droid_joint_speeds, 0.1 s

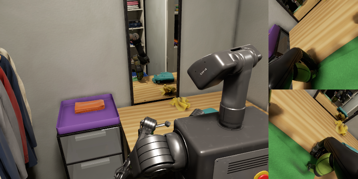R joints 29 15 -34 101 9 -84 33, 528 -105 821, 1 0 -100, 100 5 1, 23, tips 16 28 124, 21 66 125, 4 65 125, -13 67 122, -27 68 109. L joints 30 15 -34 98 10 -82 33, 538 108 817, 1 -1 -100, -100 5 -1, 2, tips 16 -40 124, 21 -57 125, 4 -57 126, -13 -51 122, -28 -53 109. Torso joints 409. Base. Camera -411 350 1580, 90 -17 -40, -21 -98 -6

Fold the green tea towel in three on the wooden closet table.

[0.03, 0.00, 0.01, 0.04, 0.02, -0.06, -0.01, 0.75, -0.003, -0.009, 0.000, 0.000, 0.009, 0.000, 0.000, 0.009, 0.000, 0.000, 0.009, 0.000, 0.000, 0.000, 0.000, 0.00, 0.00, 0.00, 0.00, 0.00, 0.00, 0.00, 0.98, 0.000, 0.000, 0.000, 0.000, 0.000, 0.000, 0.000, 0.000, 0.000, 0.000, 0.000, 0.000, 0.000, 0.000, 0.000, 0.000, 0.000, 0.000, 0.00]
